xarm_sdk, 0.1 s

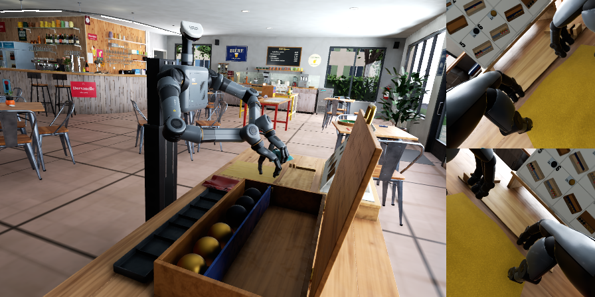R 594 -149 38, 0 0 -100, 98 19 0, 50, tips 17 14 124, 27 80 125, 6 81 125, -15 79 121. L 597 26 52, -1 0 -100, -97 23 1, 46, tips 17 -16 123, 26 -78 125, 6 -78 125, -15 -78 121. Base. Camera 848 -1445 495, -34 90 -26, 93 37 6
right.set_servo_cartesian([593.8, -149.0, 38.4, 180.0, -0.1, 101.0])
right.set_gripper_position(443)
right.move_thumb(17.1, 13.5, 123.8)
right.move_index(26.5, 79.6, 124.8)
right.move_middle(5.6, 80.6, 124.6)
right.move_ring(-15.5, 78.9, 120.7)
left.set_servo_cartesian([596.7, 26.2, 51.7, 179.4, 0.1, -103.2])
left.set_gripper_position(404)
left.move_thumb(16.8, -15.7, 123.5)
left.move_index(26.4, -77.8, 124.5)
left.move_middle(5.6, -77.8, 124.7)
left.move_ring(-15.4, -78.1, 121.2)
base.move(0.0, 0.0, 0.0)

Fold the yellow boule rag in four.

right.set_servo_cartesian([594.9, -148.6, 24.1, 180.0, -0.1, 101.0])
right.set_gripper_position(372)
right.move_thumb(17.1, 17.9, 123.3)
right.move_index(26.7, 77.2, 124.3)
right.move_middle(5.6, 78.8, 124.7)
right.move_ring(-15.8, 78.5, 120.7)
left.set_servo_cartesian([597.1, 25.5, 29.9, 179.6, 0.0, -103.2])
left.set_gripper_position(407)
left.move_thumb(16.9, -15.9, 123.5)
left.move_index(26.1, -77.5, 124.5)
left.move_middle(5.6, -77.5, 124.6)
left.move_ring(-15.6, -77.9, 121.2)
base.move(0.1, 0.0, 0.0)
